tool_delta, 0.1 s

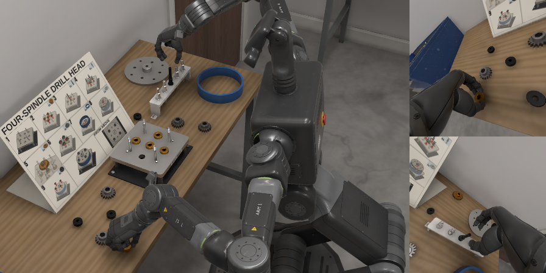R -121 1223 1687, 0 100 0, -90 0 45, 35, tips 15 21 124, 23 72 125, 6 72 125, -10 40 66, -21 39 59. L -220 1367 1025, 0 100 0, 99 0 11, 19, tips 15 -29 124, 24 -61 126, 5 -64 126, -9 -40 59, -21 -40 53. Camera 1391, 0 68 73, 100 0 0

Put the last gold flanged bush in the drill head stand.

R500500500500500500499t500500500i500500500m500500500r500500500l500500500 L500500483500500500485t502478493i498510496m500511496r499499498l500499499
